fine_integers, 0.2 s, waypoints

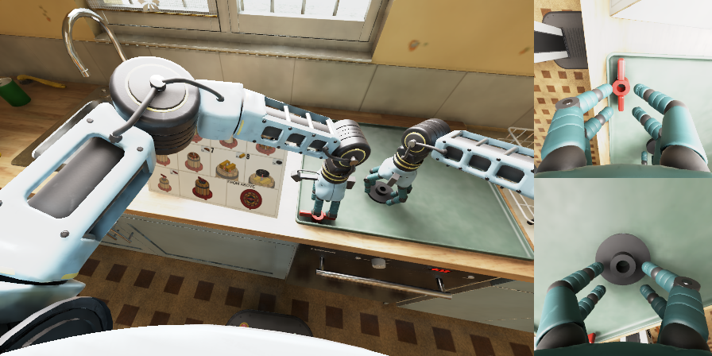R 514 -294 945, 0 0 -100, -54 -84 0, 49, tips 19 -32 131, 19 33 131, -19 33 131, -19 -33 131. L 422 -103 990, 0 0 -100, 100 -2 0, 27, tips 19 22 131, 19 -22 131, -19 -22 131, -19 21 131. Base. Head 7 53. Camera 128 7 1486, 59 7 -80, 12 -99 0
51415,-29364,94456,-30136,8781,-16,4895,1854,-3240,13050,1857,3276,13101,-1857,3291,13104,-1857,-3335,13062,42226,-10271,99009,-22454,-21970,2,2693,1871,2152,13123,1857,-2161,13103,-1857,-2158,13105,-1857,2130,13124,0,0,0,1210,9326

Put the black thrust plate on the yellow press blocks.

51437,-29339,93809,-30209,8593,34,1387,1854,-1674,13055,1857,1620,13010,-1857,1607,13011,-1857,-1816,13069,42217,-10263,99011,-22489,-22026,-12,2666,1870,2188,13122,1857,-2188,13111,-1857,-2100,13120,-1857,2134,13136,-10,-39,-1,1208,9325
